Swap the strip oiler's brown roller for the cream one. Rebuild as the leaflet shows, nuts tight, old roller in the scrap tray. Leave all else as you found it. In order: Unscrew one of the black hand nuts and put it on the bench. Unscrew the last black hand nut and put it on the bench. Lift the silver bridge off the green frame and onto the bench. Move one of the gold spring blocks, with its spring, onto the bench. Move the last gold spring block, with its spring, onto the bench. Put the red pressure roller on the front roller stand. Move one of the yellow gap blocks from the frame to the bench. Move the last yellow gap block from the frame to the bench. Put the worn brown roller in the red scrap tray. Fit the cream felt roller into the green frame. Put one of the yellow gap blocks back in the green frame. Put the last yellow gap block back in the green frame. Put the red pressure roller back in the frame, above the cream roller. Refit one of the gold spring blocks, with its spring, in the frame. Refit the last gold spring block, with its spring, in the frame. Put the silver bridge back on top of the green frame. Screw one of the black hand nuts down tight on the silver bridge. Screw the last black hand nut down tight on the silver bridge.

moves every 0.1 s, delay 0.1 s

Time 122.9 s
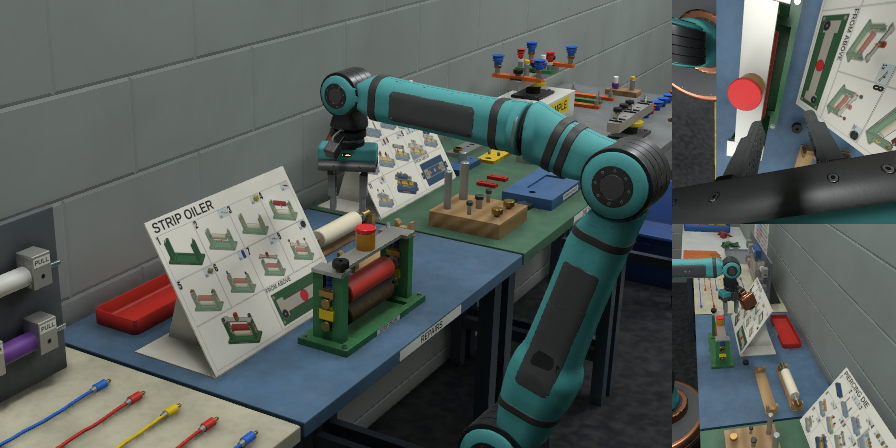C520 R507673737500600501401500514046

R495509436499501501500
R495509437
R495510440499501500500
R496519453498501500500
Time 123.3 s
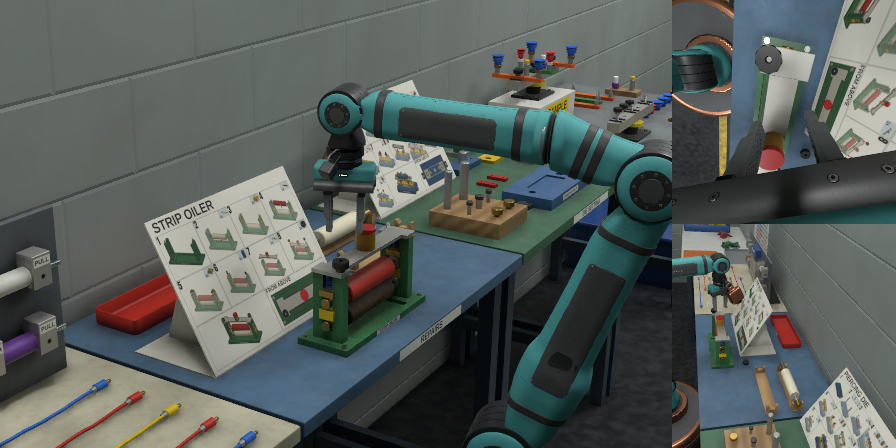C520 R505676714500600502401500515046

R497527469
R498529484
R499525493
R500515498
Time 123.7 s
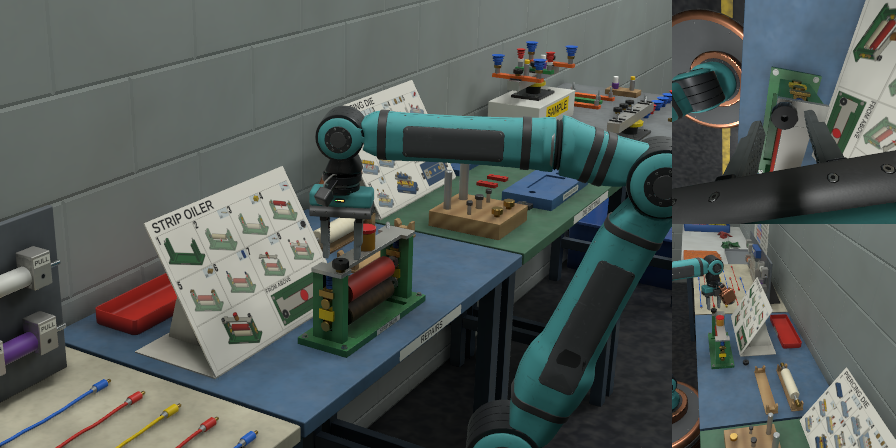C520 R504685704500600501401500516046

hold
hold
hold
R501500500500500500460
R501500500500500500460
